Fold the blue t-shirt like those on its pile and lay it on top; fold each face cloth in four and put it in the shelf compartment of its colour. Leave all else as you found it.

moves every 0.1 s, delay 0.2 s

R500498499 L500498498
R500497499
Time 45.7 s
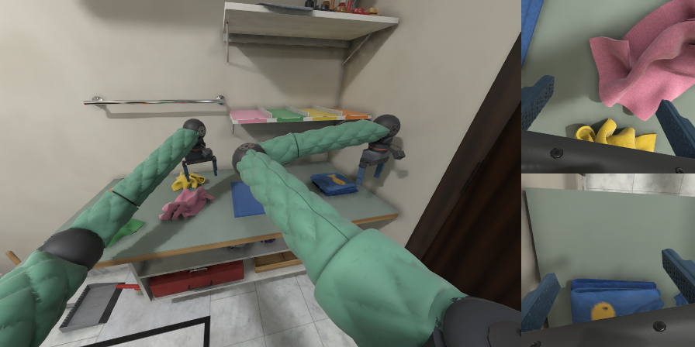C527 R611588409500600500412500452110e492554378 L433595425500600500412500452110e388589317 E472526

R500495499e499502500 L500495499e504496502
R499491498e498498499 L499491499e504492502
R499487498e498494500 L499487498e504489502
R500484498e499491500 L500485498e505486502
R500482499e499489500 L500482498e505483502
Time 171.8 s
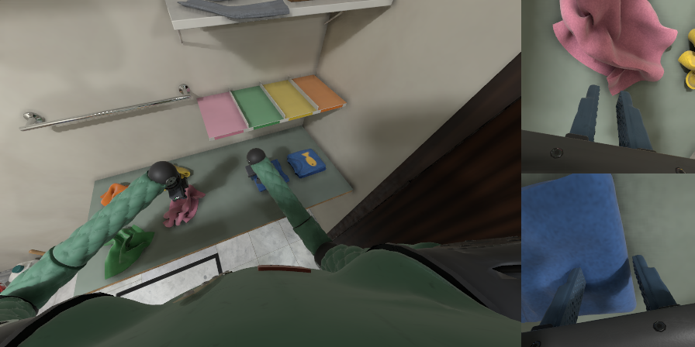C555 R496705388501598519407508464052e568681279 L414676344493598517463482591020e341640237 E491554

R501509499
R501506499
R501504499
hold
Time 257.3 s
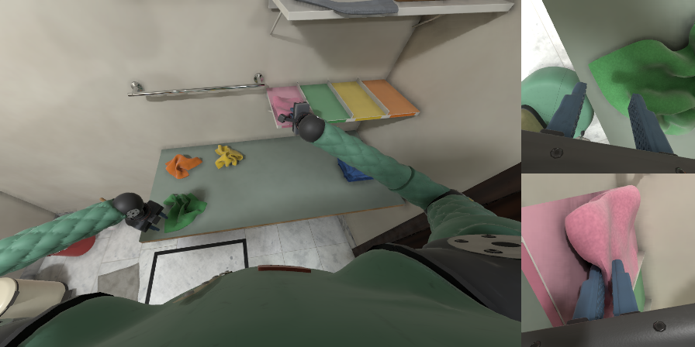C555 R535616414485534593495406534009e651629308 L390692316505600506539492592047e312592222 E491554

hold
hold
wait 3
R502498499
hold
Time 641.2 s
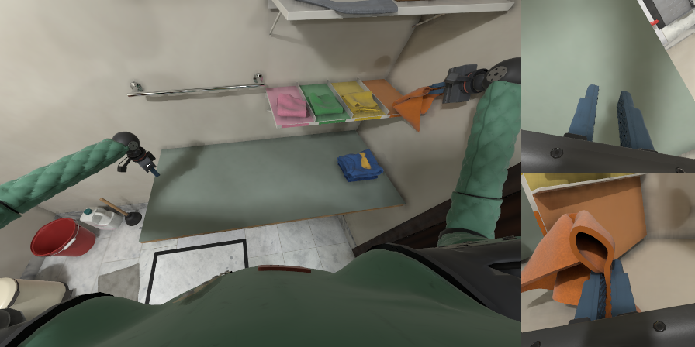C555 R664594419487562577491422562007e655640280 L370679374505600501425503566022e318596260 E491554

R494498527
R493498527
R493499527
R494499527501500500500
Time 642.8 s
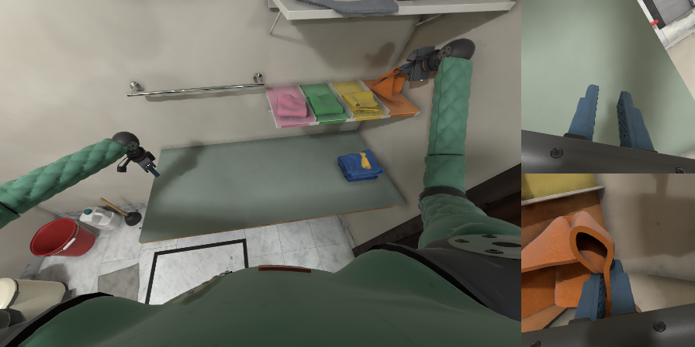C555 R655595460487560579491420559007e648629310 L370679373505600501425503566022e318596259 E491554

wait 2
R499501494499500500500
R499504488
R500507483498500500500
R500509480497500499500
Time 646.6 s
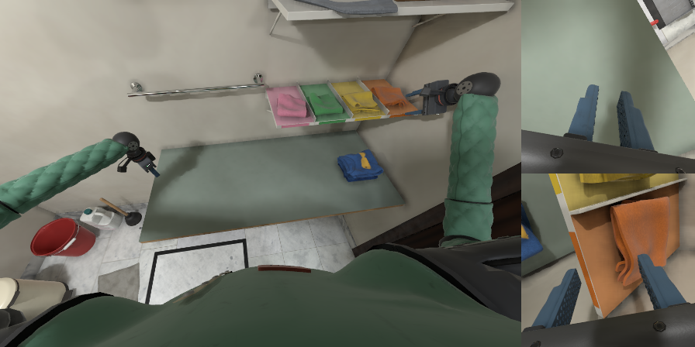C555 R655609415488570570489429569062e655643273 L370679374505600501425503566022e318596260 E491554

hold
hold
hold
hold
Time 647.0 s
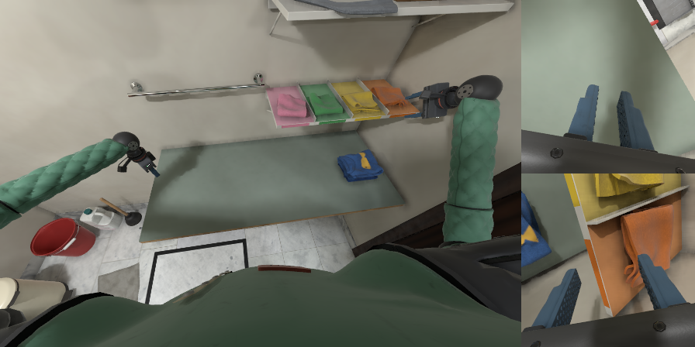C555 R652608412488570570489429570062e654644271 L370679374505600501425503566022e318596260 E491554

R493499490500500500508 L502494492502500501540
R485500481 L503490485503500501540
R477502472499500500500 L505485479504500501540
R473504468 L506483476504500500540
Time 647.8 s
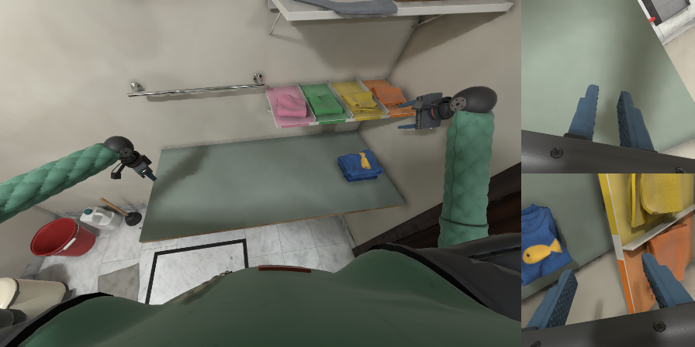C555 R640611398488572569490430571070e650650263 L373671363504600508425497566028e314590250 E491554

R469513478497500500500e492508489 L506486480503500500500
R471512481497500500500 L505486482
R477510487497499500500 L503490486502499500500
R483507491 L502493491
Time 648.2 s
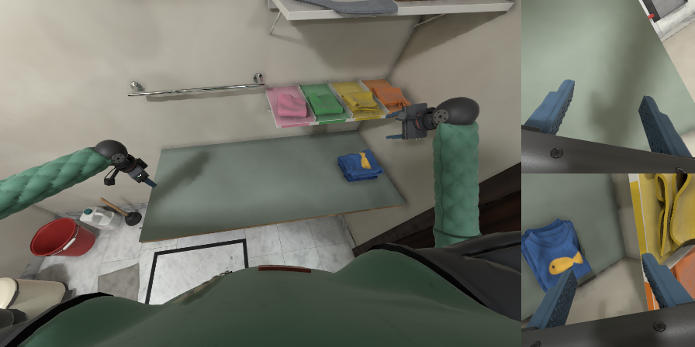C555 R625617388490575565489434574070e647654255 L375665354503599514425494566071e310582241 E491554

R491504495 L501496495501500501500
hold
hold
hold
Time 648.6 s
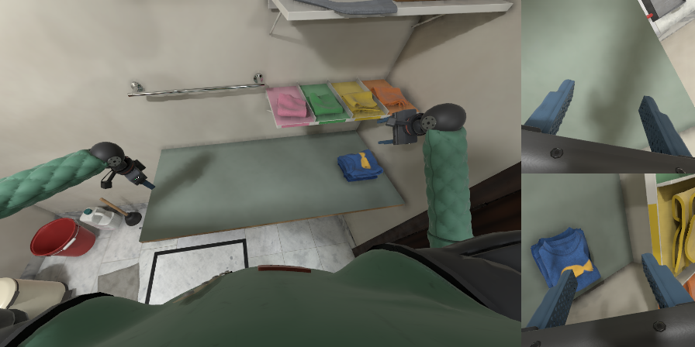C555 R620619386489576564488435575070e646655254 L376663352502599515425492565071e310581239 E491554

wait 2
R501499498
R502499499
hold
R501499499
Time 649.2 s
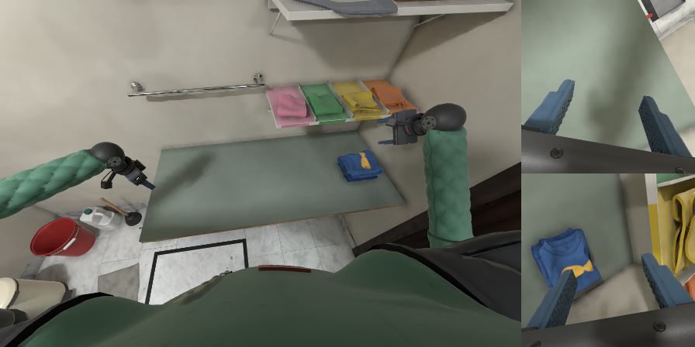C555 R620619385489576564488435575070e646655253 L376663352502599515425492565071e310581239 E491554

hold
hold
hold
hold
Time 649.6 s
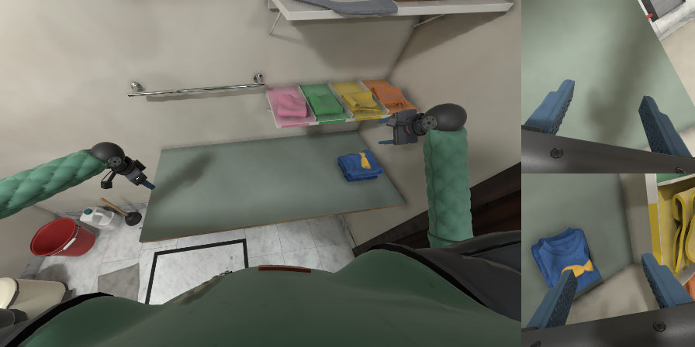C555 R620619385489576564488435575070e646655253 L376664352503599515425492565071e310581239 E491554

hold
hold
hold
hold
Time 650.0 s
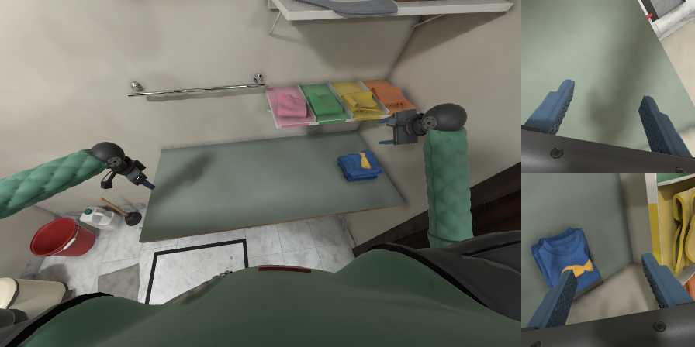C555 R620619385489576564488435575070e646655253 L376664352503599515425492565071e310581239 E491554

done
